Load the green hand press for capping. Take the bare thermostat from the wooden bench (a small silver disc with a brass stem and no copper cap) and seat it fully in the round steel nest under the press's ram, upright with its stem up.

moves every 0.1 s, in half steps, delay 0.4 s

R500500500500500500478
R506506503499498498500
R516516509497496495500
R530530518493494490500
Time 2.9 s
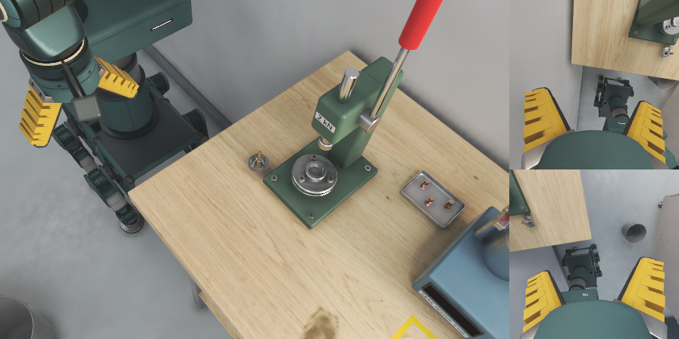C560 R451611335500600500424500435087e388542388 L556605427500600500424500435087e498543487

R543544525489490483500
R552554533486488478500
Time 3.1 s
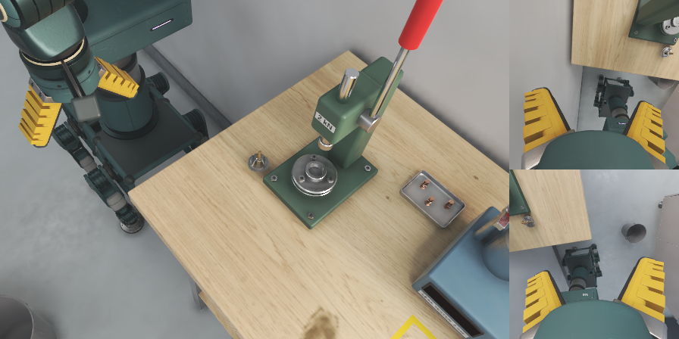C560 R451611335500600500424500435087e388542388 L556605427500600500424500435087e498543487

R558558535482486476500
R557558533481486474500
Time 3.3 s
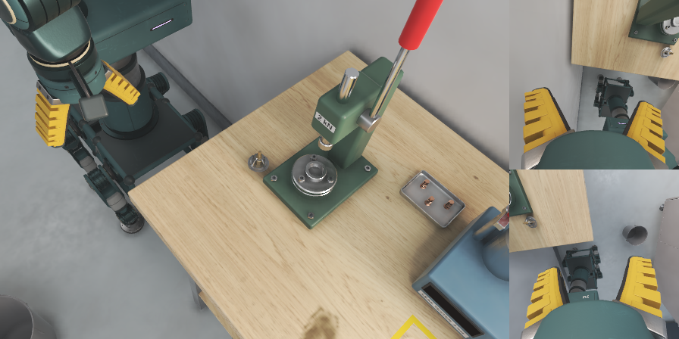C560 R454614336503600498426501433066e389542388 L556605427500600500424500435087e498543487

R556556531481484474500
R554556532481484474500
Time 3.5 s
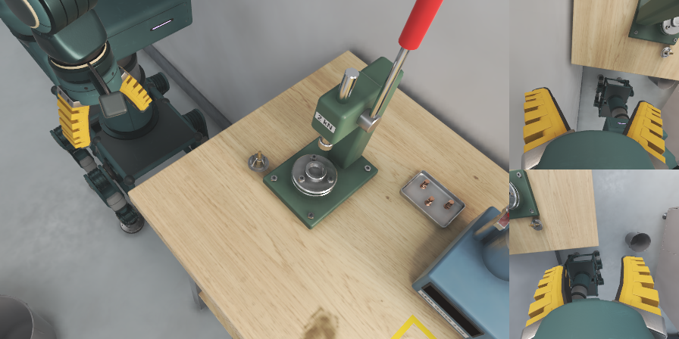C560 R460620340511599493429503430066e389542388 L556605427500600500424500435087e498543487

R553552530483486473500
R553552530483486473500
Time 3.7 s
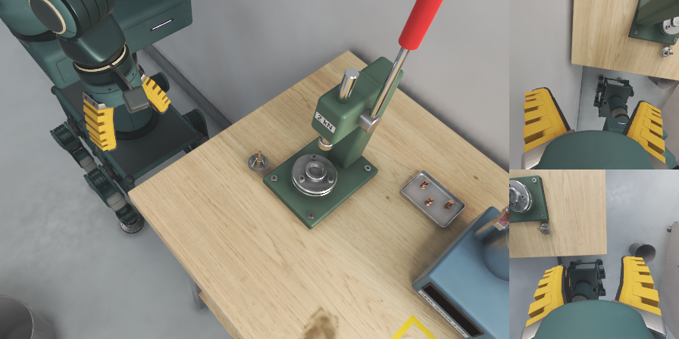C560 R466626343520597487433504426066e390542389 L556605427500600500424500435087e498543487

R553554530481484474500
R551552531482484476500
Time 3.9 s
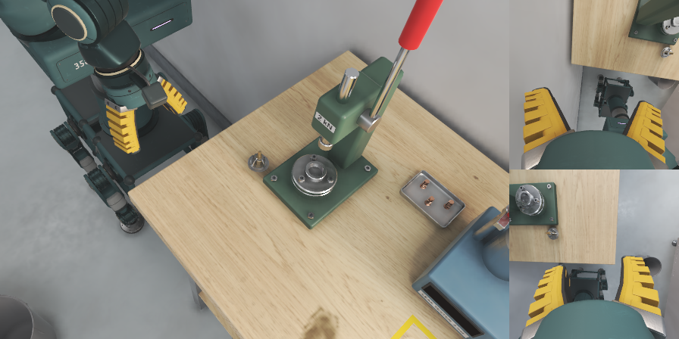C560 R471632347530594482438505422066e393542388 L556605427500600500424500435087e498543487

R549550532485486476500
R546546530486488478500
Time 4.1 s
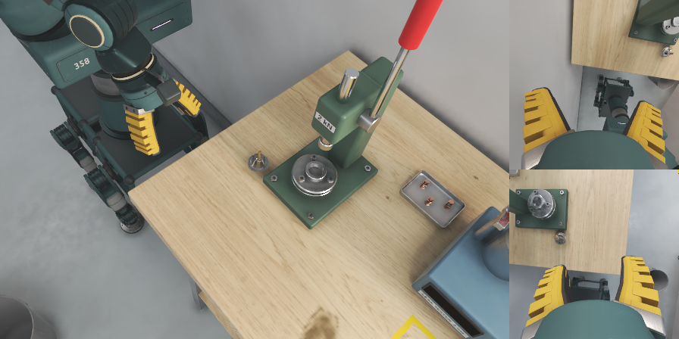C560 R477637350540589478443506418066e397543388 L556605427500600500424500435087e498543487

R550550530485486476500
R556554531482486476500
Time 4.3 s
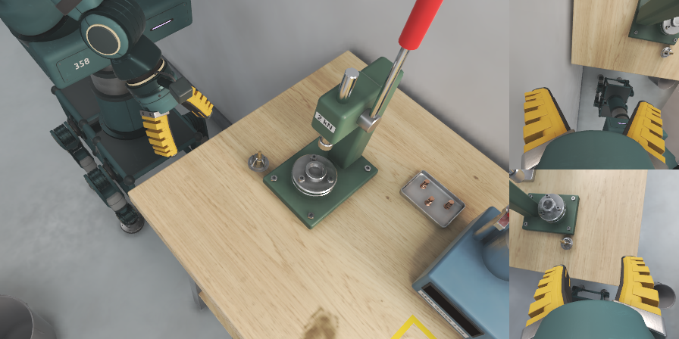C560 R483643353549584475448505415066e405543391 L556605427500600500424500435087e498543487

R555556530481486478500
R548548526485490481500
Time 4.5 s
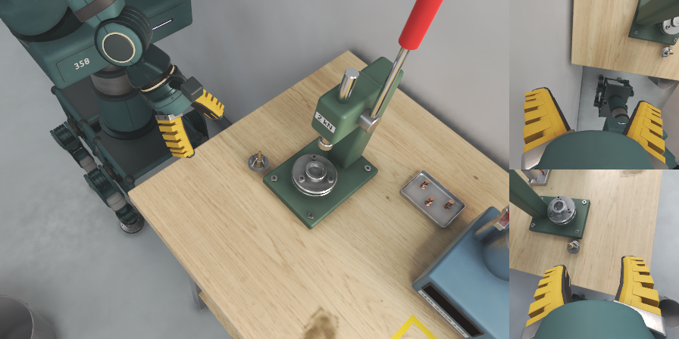C560 R487648356556579474452505412066e416544398 L556605427500600500424500435087e498543487

R533534519490492485500
R520522512493496492500
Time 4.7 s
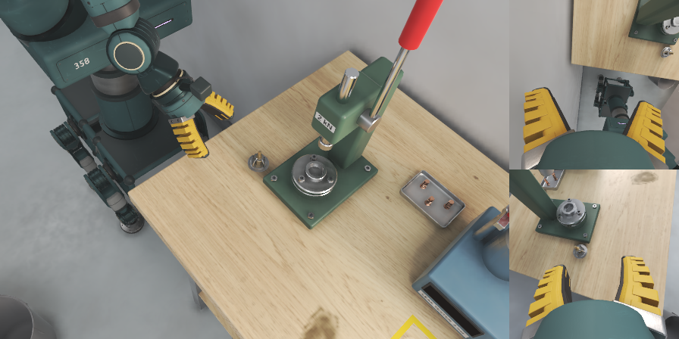C560 R493654360564572473458504409066e430548405 L556605427500600500424500435087e498543487

R510510506498498496500
R505504504
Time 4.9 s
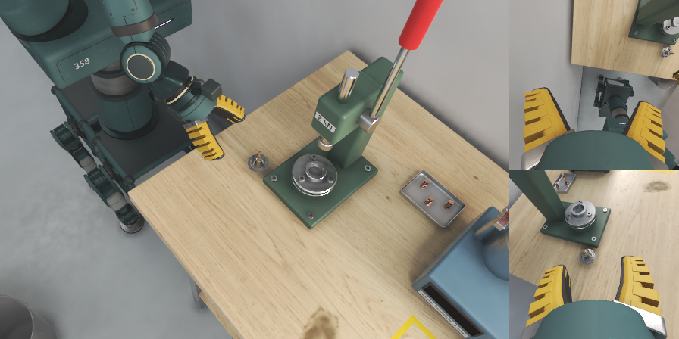C560 R499659362570565472462501408066e439553409 L556605427500600500424500435087e498543487

R501502502499500498500
R500502500
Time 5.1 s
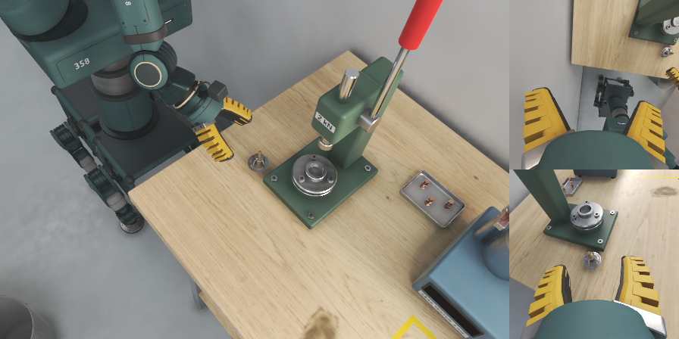C560 R501662364573562471463500407066e444557411 L556605427500600500424500435087e498543487

R500502500500500500500
hold
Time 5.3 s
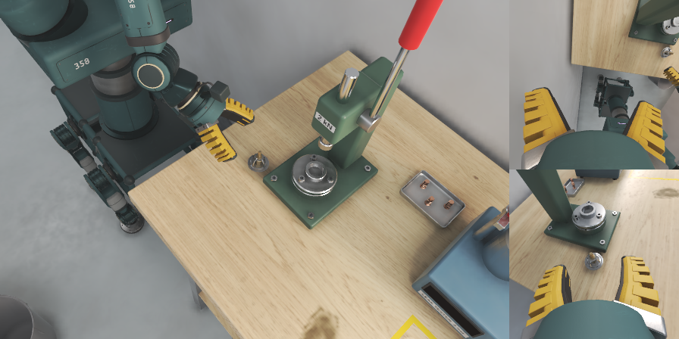C560 R502662364573562472464500407066e444557411 L556605427500600500424500435087e498543487

hold
R510512497500500500488
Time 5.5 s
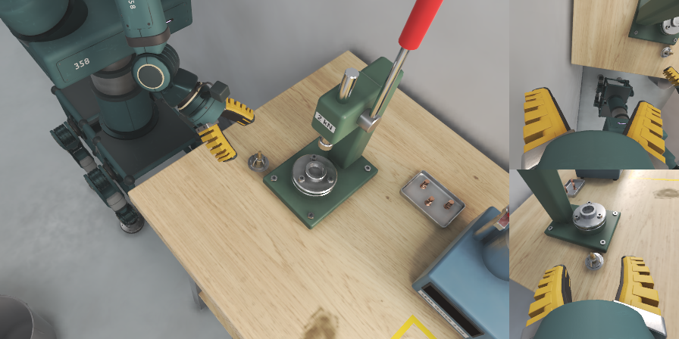C560 R502662364574561471464500407066e445557411 L556605427500600500424500435087e498543487

R522526495
R532540492
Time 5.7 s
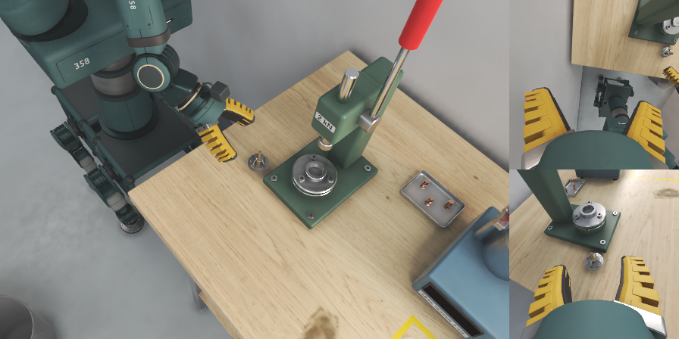C560 R502662364574561471464500407066e445557411 L556605427500600500424500435087e498543487

R537546489
R535548490e539550497
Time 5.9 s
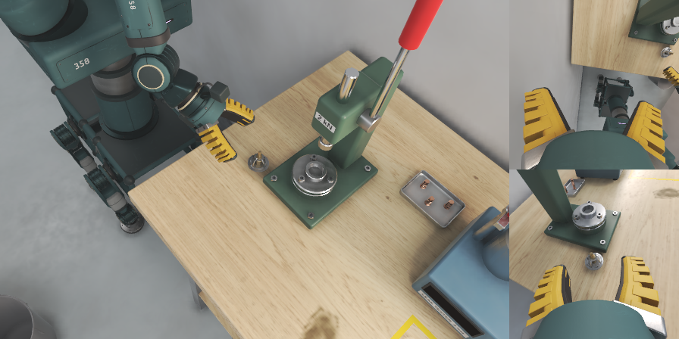C560 R502663364574561471464500407066e445558411 L556605427500600500424500435087e498543487

R532546492
R521538493
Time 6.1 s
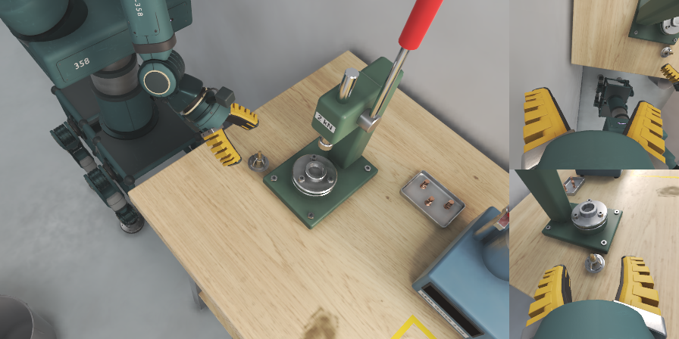C560 R506667363573562471464500407059e449562410 L556605427500600500424500435087e498543487

R512526496
R504512500
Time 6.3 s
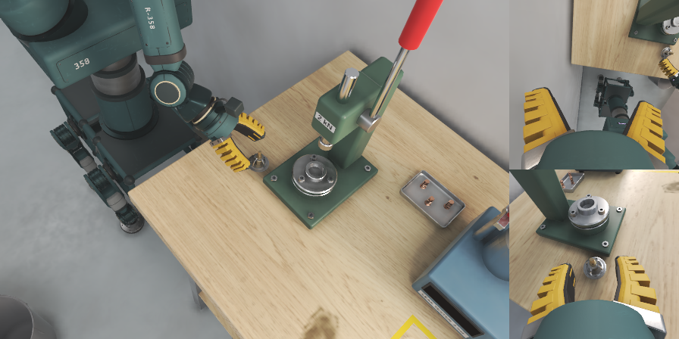C560 R510672362574561471464500407056e453567409 L556605427500600500424500435087e498543487

R503504501
hold
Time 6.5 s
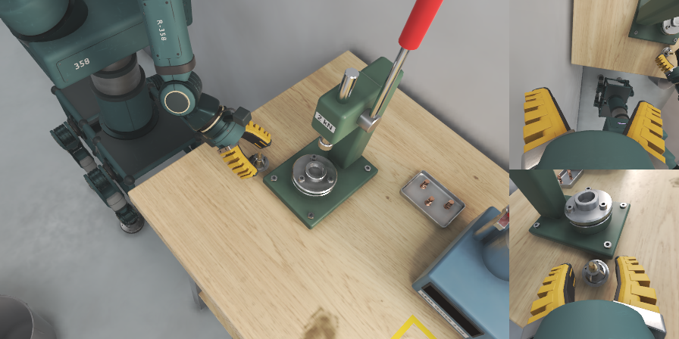C560 R512677361573562471464500407056e456572409 L556605427500600500424500435087e498543487

R500500500500500500478
hold
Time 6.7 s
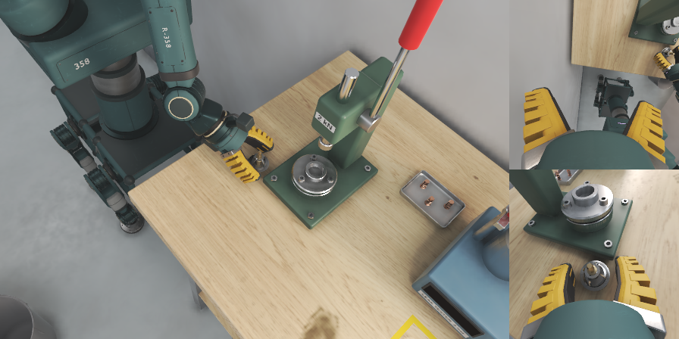C560 R513678361574561471464500407056e457573408 L556605427500600500424500435087e498543487

hold
hold
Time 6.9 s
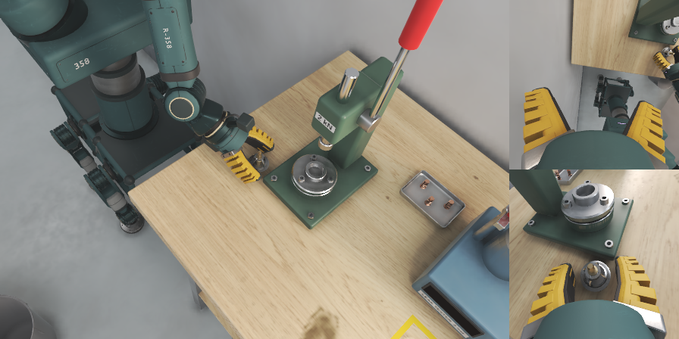C560 R513678361574561471464500407056e457573408 L556605427500600500424500435087e498543487

hold
hold
hold
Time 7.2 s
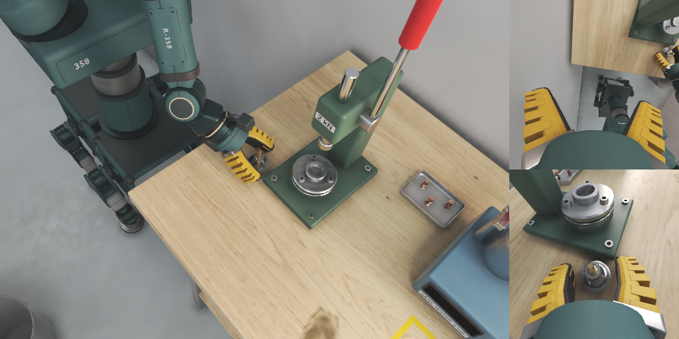C560 R513678361574561471464500407056e457573408 L556605427500600500424500435087e498543487

hold
R500488500500500500494
